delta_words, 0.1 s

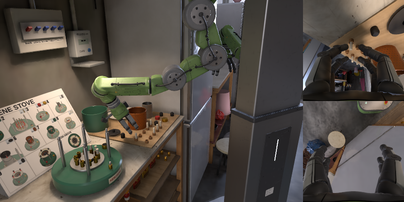R 471 315 1445, 0 100 0, -91 0 -41, 126, tips 18 -74 147, 18 74 147, -18 74 147, -18 -74 147. L -116 463 954, 42 88 21, -45 1 89, 24, tips 18 20 147, 18 -20 146, -18 -20 146, -18 20 147. Base. Camera 542, -1 33 95, 100 4 0

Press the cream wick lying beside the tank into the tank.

R right 0 L right 8 up 1 away 5 tipnear 3 ccw 6 tipleft 4t500500500i500500500m500500500r500499500 B500500500
